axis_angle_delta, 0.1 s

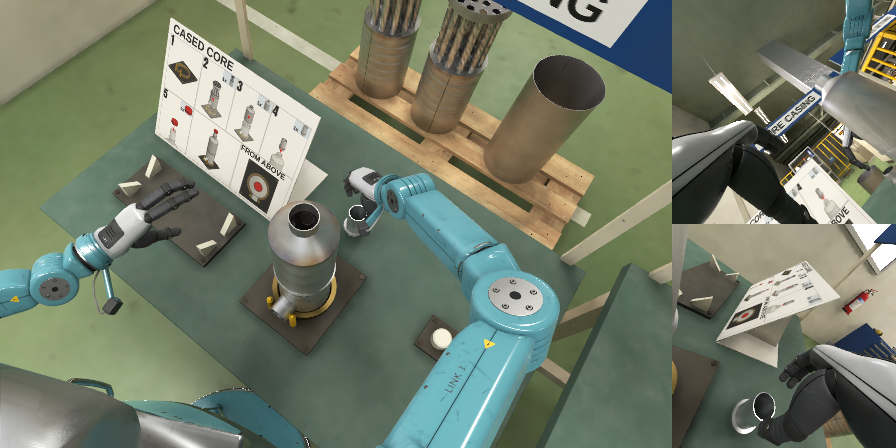R 602 -202 133, 0 0 -100, 79 62 0, 58, tips 15 10 125, 21 83 125, 4 83 125. L 452 105 250, 69 -54 -49, -35 35 -87, 96, tips 15 12 123, 21 -106 124, 4 -106 126. Base. Camera 150 -188 956, 43 3 -90, 19 -98 6

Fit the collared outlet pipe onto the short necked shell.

right position: 0.0 0.0 -0.2; gripper: 5.8; thumb: 0.0 0.0 0.0; index: 0.0 0.0 0.0; middle: 0.0 0.0 0.0
left position: 0.0 0.0 0.0; thumb: 0.0 0.0 0.0; index: 0.0 -0.1 0.0; middle: 0.0 0.0 0.0
base: 0.0 0.0 0.0
